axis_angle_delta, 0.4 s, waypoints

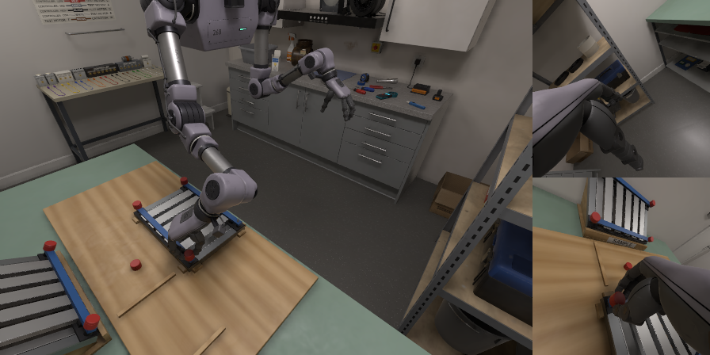R 444 -511 68, 0 0 -100, -68 -74 0, 16, tips 12 31 124, 22 64 125, 5 62 125, -12 43 56, -28 40 51. L 410 260 214, 0 0 -100, -100 0 0, 96, tips 15 12 123, 26 -105 124, 5 -106 125, -16 -106 122, -40 -102 103. Base. Camera 870 -701 634, -53 61 -60, 75 66 2

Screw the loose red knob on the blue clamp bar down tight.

right position: 0.0 0.0 0.2; rotation: 0.00 0.00 1.00 1.8; gripper: 0.4; thumb: -0.1 0.0 0.0; index: 0.0 0.1 0.0; middle: 0.0 0.1 0.0; ring: 0.0 -0.1 0.1; little: 0.0 -0.1 0.1
left position: 0.1 0.0 0.0; thumb: 0.0 0.0 0.0
base: 0.0 0.0 0.0
